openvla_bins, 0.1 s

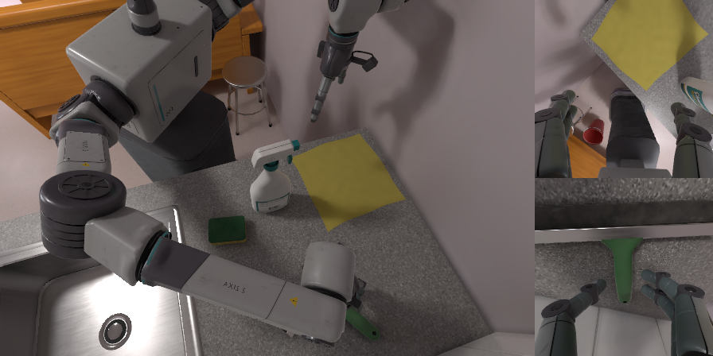R 170 284 579, 32 60 73, 63 -71 31, 47, tips 0 -33 146, 12 32 147, -12 32 147. L 148 -206 657, 1 47 88, -47 78 -41, 126, tips 0 75 145, 12 -74 147, -12 -74 147. Camera 1602, -1 -47 -88

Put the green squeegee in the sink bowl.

129 130 129 128 128 128 96 128 128 128 128 128 128 128 128 128 128 129 128 128 128 128 255 128 128 128 128 128 128 128 128 128
